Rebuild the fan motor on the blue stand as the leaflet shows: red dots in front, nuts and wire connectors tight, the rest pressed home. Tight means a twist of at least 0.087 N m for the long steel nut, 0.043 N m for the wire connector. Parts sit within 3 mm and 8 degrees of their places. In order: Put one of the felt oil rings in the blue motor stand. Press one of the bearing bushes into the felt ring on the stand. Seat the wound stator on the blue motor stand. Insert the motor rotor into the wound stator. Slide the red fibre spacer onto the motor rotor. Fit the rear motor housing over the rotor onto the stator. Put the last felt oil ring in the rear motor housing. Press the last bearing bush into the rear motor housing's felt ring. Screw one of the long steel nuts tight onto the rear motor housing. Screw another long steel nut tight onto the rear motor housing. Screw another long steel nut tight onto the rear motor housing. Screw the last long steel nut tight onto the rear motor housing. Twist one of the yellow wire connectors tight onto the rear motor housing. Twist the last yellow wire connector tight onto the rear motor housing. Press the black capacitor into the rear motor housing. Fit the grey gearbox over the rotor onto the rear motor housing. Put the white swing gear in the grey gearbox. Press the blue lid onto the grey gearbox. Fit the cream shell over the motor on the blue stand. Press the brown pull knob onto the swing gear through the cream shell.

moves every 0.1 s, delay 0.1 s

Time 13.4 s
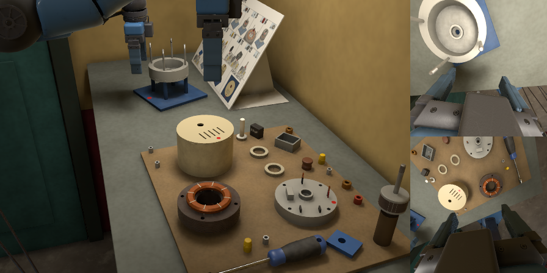C531 R500564419500600500500500400094e433530383 L449606531500600500500500400094e392561477

hold
R500500500501500498500 L500500494
R500500500502500496500 L501502485
R499499500502500496500 L500504468
L498507451
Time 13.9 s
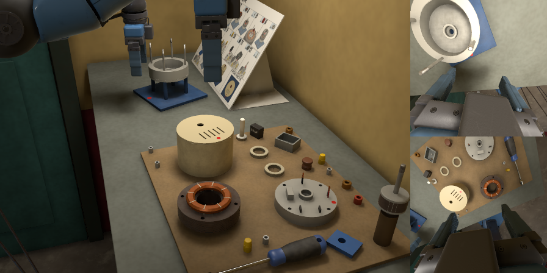C531 R500564419504600502500502400094e432532382 L449607526500600500500500400094e391562475

L493509441
L487510438
L481509438
R499500500 L476506440
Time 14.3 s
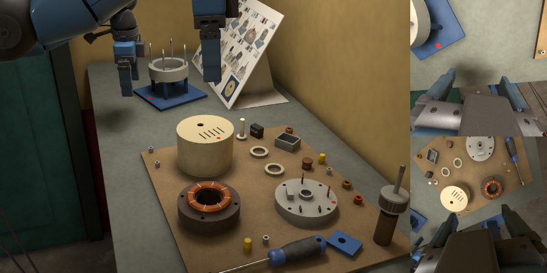C531 R500564419505600502500502400094e431533382 L447610504500600501500501400094e380565462

L470504443
L464504445
L458502449
L454499454
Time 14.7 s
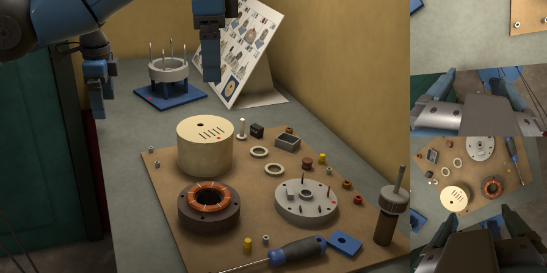C531 R500564419505600502500502400094e431533382 L432613475500600501500501400094e359565453

R500499500501500499500 L450498461
R500498500 L445497468
L443494476
R500500501500500500466 L442491483
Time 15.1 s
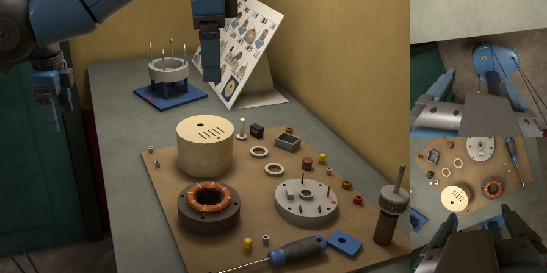C531 R500564419506600503500503400094e431534382 L409611459500600501500501400094e333558453

L451490491
R501500500 L466491497
R501500499499500501500 L482494499
R501501499 L494498499
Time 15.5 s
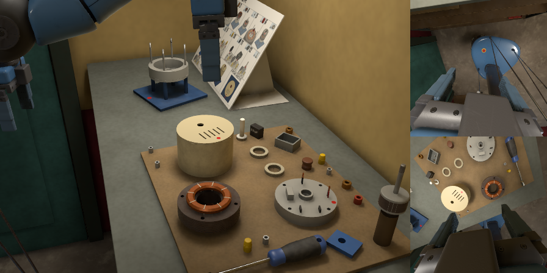C531 R500564419505600503500503400090e431533382 L390607455500600500500500400094e312545459

R501501500500500500500
hold
hold
hold
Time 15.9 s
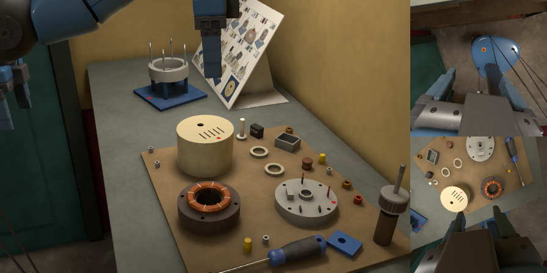C531 R500564419505600503500503400060e431533382 L390607455500600500500500400094e310544460

hold
hold
B502503503
B508512510
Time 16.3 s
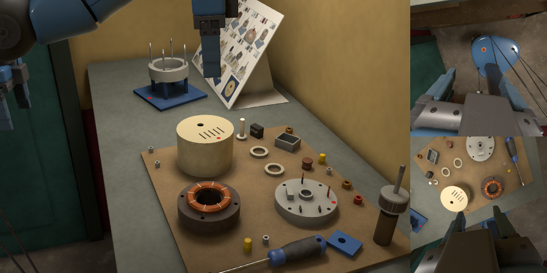C531 R500564419505600503500503400060e431533382 L390607455500600500500500400094e310544460

B515523519
B522533528
B527542536
B531549541
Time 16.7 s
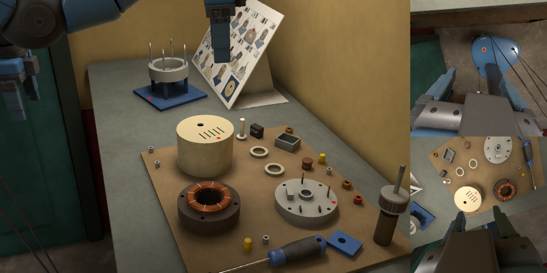C531 R505563439505600504507503400060e438533395 L393607468500600501507501400094e313544467

B532551543
B531550543
B529547541
B526541535
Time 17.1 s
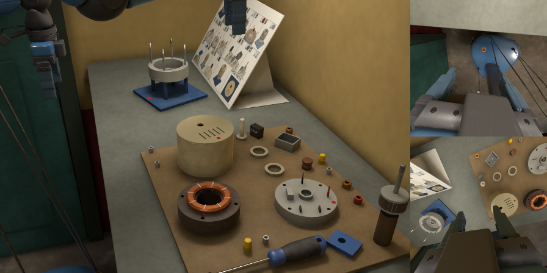C531 R514564485504600503520502402060e452533430 L398607498500600500520500402094e318544484

B521533529
B515523520
B508512510
hold
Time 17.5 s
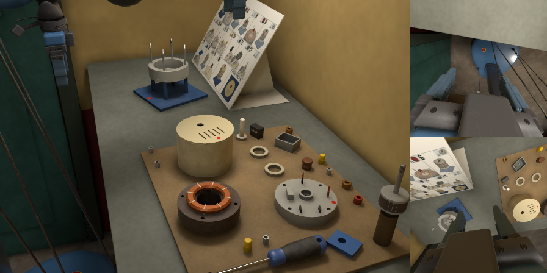C531 R515564511504600503527502404060e458533454 L399607515500600499527499404094e321544496

hold
hold
hold
hold
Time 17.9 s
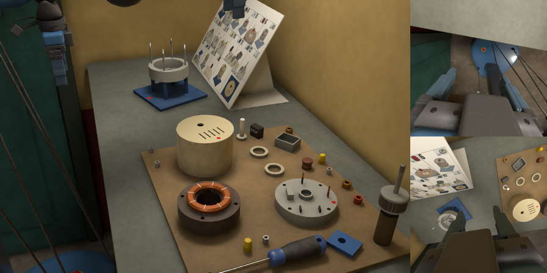C531 R514563509504600504528503404060e458533455 L398607513500600500528500404094e321544496

hold
hold
hold
hold
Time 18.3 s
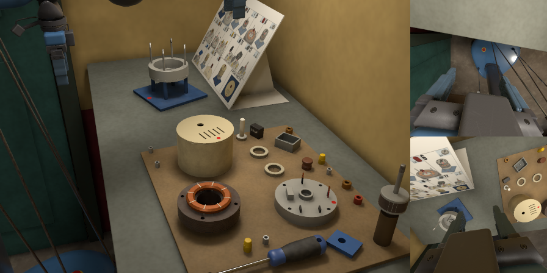C531 R514564511504600504528502404060e458533455 L399607515500600500528500404094e321544496

R500499497
R502502494
R505506488501500499500
R511512475500499499500
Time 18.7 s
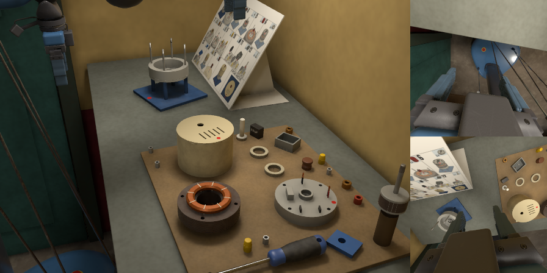C531 R515564508504600504528503404060e459534454 L398607514500600500528500404094e321544496

R516517461498498501500
R518520452
R519522448499498501500
R518523447499498501500
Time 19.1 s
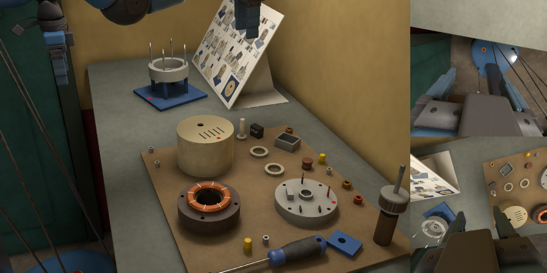C531 R522572490504600503530502405060e459539445 L399607514500600500528500404094e321544496

R516522448498498501500
R514522448
R513522448499498501500
R512524448
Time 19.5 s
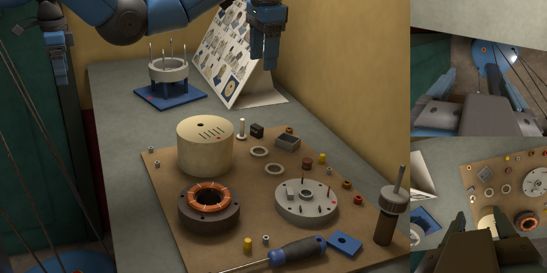C531 R530583467502600501532501405060e460545433 L399607514500600500528500404094e321544496

R511525448499499500500
R508525451499498500500
R506523457499498501500
R504519470
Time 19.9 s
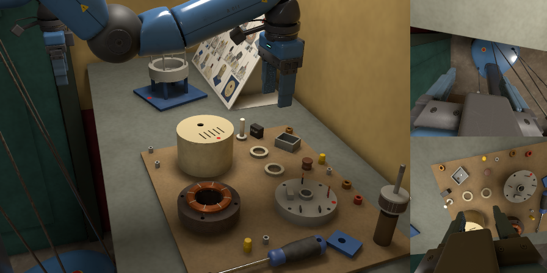C531 R534594445501600501535501406060e459549422 L399607514500600500528500404094e321544496

R503513483
R501507493
hold
hold
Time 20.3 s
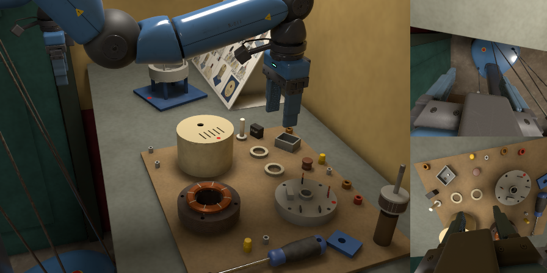C531 R535599438500600500536500407060e458550419 L399607514500600500528500404094e321544496

hold
hold
hold
R500501500 L500502500
R500506500e501507500 L500507500e500507500
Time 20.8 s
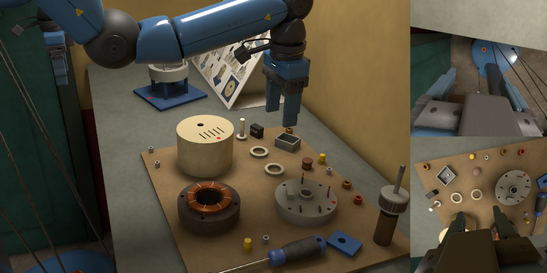C531 R535599438500600500536500407060e458550419 L399607514500600500528500404094e321544496

R500514500e501515500 L500514500e500516500
R500521500e500520500 L500520500e500520500
R500525500e500520500 L500525500e500520500
R500523500e500520500 L500523500e500520500
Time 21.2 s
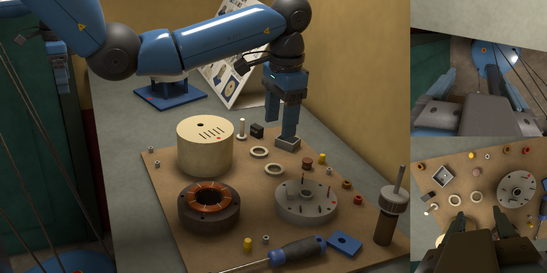C531 R535606438500600500536500407060e458556419 L399615514500600500528500404094e321550496

R500521500e500520500 L500521500e500520500
R500519500e500520500 L500520500e500520500
R500519500e500520500 L500519500e500520500
R500519500e500520500 L500518500e500520500
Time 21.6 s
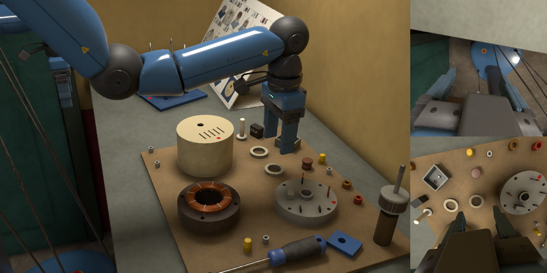C531 R535616438500600500536500407060e458565419 L399625514500600500528500404094e321558496

R500519500e500520500 L500519500e500520500
R500519500e500520500 L500519500e500520500
R500517500e500520500 L499517500e499520500
R500512500e501518500 L499511500e499518500
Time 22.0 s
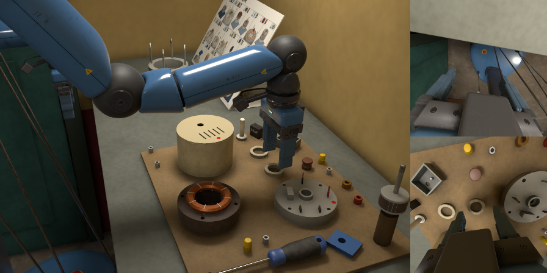C531 R535623438500600500536500407060e458574419 L399632514500600500528500404094e321567496

L500505500
L500501500
hold
hold
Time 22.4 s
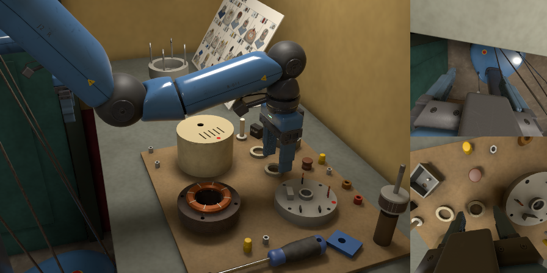C531 R536626438500600500536500407060e458578419 L399635514500600500528500404094e321572496

hold
R498508503
R496516506
R497516504
R500510501500500500476
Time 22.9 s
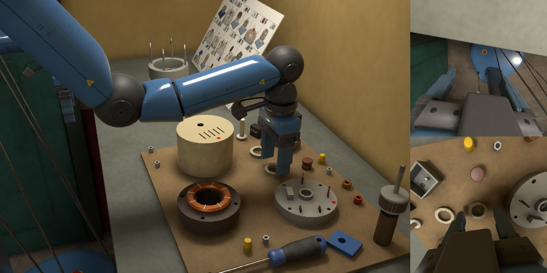C531 R535630439500600500536500407060e457579419 L398635514500600500528500404094e321572496

R500505500
hold
R500500500
hold
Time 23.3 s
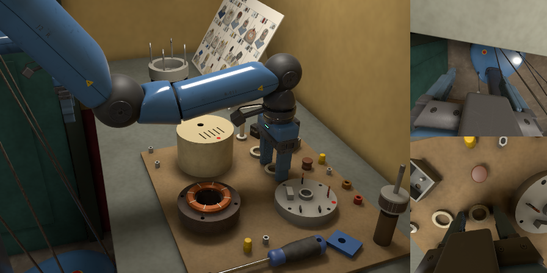C531 R534633440500600500536500407059e457579419 L398635514500600500528500404094e321572496

hold
hold
hold
R500491503500500500492
R501482509500499500500
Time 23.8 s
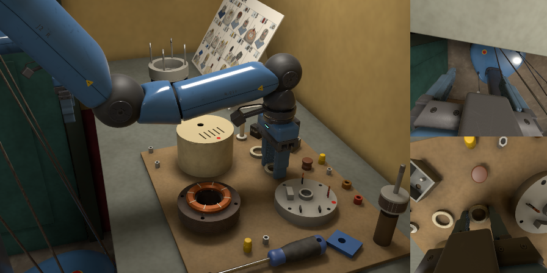C531 R534633440500600500536500407043e457579419 L398635514500600500528500404094e321572496

R501474525500498500500
R500470541500497501500
R498469552500497501500
R495471559500497500500
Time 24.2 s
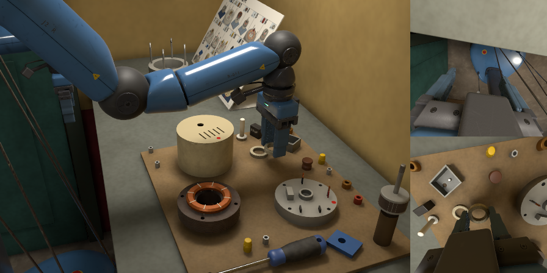C531 R535622450500600500538500408043e460576424 L398635514500600500528500404094e321572496

R491473561500496500500
R487474560500496500500
R483475558501496500500
R478476557501496500500
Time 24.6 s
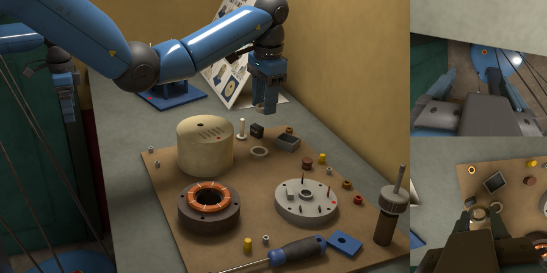C531 R531610477500600500543499410043e463569438 L399635514500600500528500404094e321572496

R474477555500496500500
R471479554500496500500
R467479553501496501500
R464479550501497500500
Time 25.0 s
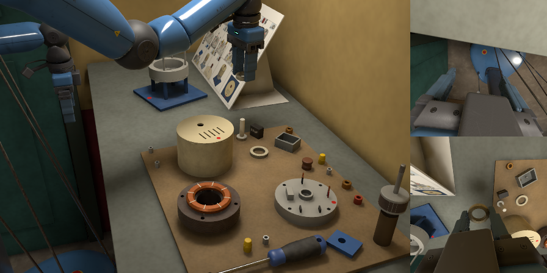C531 R521601498500600500548499412043e461562451 L398635514500600500528500404094e321572496

R461480547502497498500
R458482544504496497500
R453485543505496497500
R449489541505496498500
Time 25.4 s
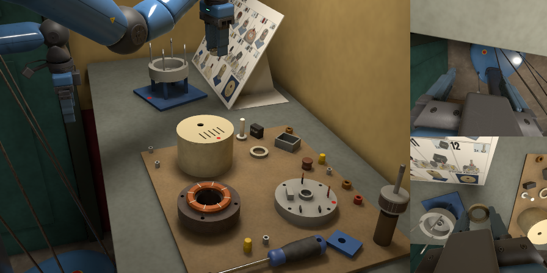C531 R502591523503600503553501415043e453559462 L399635514500600500528500404094e321572496

R447492539504496499500
R447496536501497501500
R453507528496497503500
R464519519492497505500
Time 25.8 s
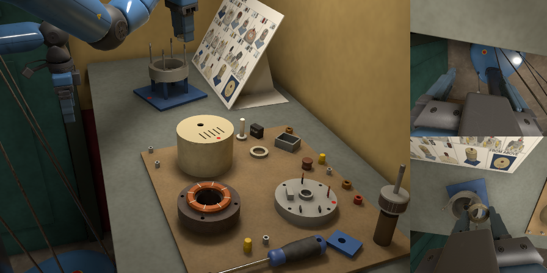C531 R478588540504600508558504419043e442559470 L398635514500600500528500404094e321572496

R480533509
R494540502
R500536498
R502524499
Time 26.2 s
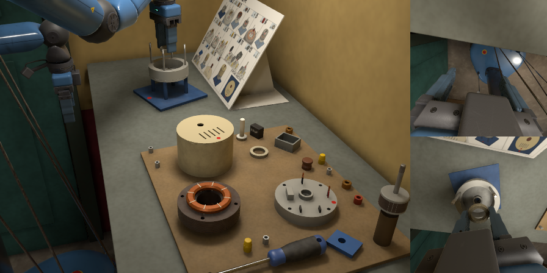C531 R468601545500600500560500420043e437558473 L398635514500600500528500404094e321572496

R501513499500500500500
hold
hold
hold
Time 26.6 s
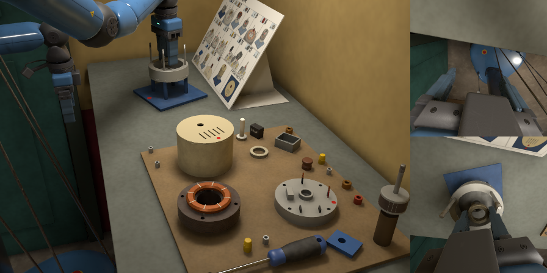C531 R468608545500600500560500420043e437559472 L398635514500600500528500404094e321572496

R500500500
R500502501
R499504501
R499505501
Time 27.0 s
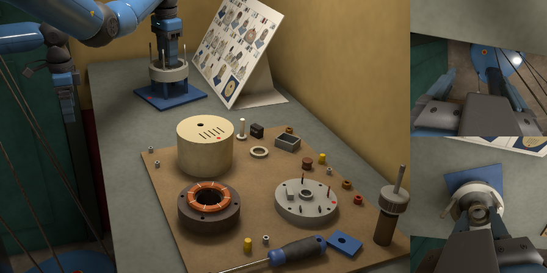C531 R468608545500600500560500420043e437559472 L398635514500600500528500404094e321572496

R499506501
R500505502
R500505502
R500505501
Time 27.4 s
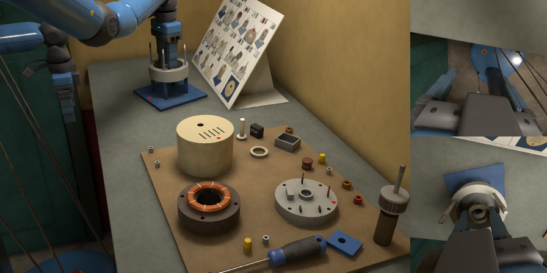C531 R468611546500600500560500420043e437559472 L398635514500600500528500404094e321572496

R499505501500500499500
R499506500
R500506500
R501506500
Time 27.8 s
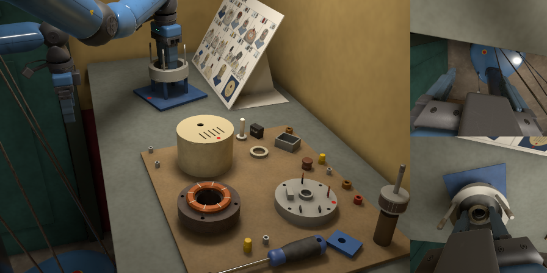C531 R468613546500600500560500420043e436559472 L398635514500600500528500404094e321572496

R501505500
R500506500
R500509500
R500510500
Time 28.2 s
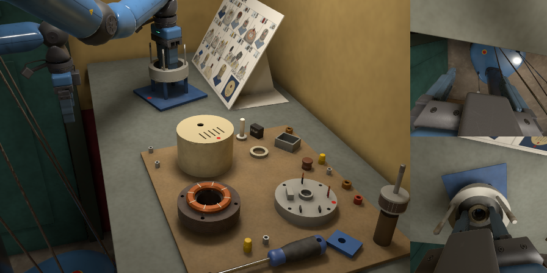C531 R468614546501600500560500420043e437558473 L398635514500600500528500404094e321572496

R500499501
hold
hold
hold
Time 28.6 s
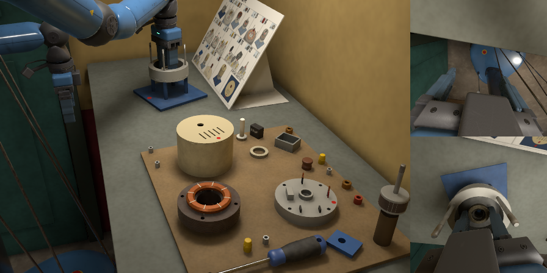C531 R468615546500600500560499420043e436559473 L399635514500600500528500404094e321572496

hold
hold
hold
R500497501
hold
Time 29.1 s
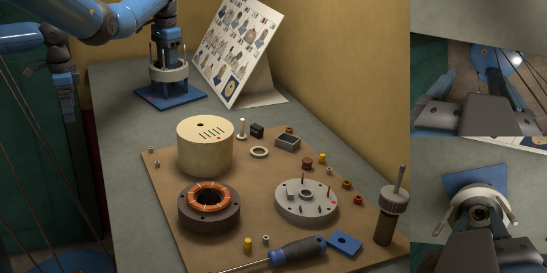C531 R468615546500600500560500420043e436558473 L398635514500600500528500404094e321572496

R500498501
R500500500500500501500
R500503500
R500505499
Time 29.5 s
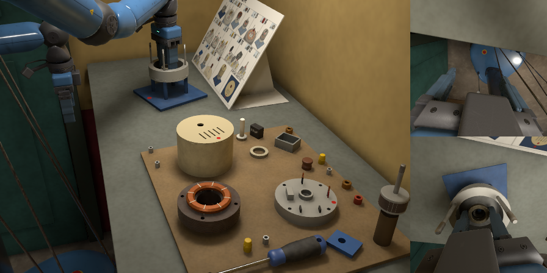C531 R468614546500600500560500420043e437558473 L398635514500600500528500404094e321572496

R500508499
R500509500
R500500501
hold
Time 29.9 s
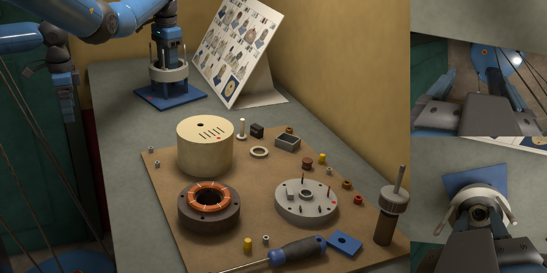C531 R468614546500600500560500420043e437558473 L398635514500600500528500404094e321572496

hold
hold
hold
hold
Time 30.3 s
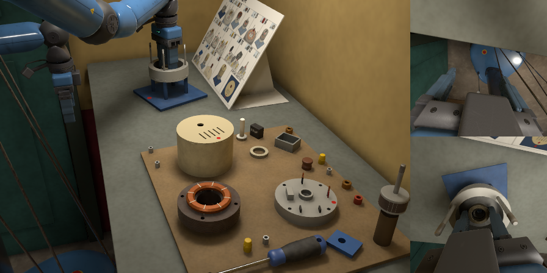C531 R468614546500600500560500420043e437558473 L398635514500600500528500404094e321572496

R500500499
R500499499
R500498499
R500498498
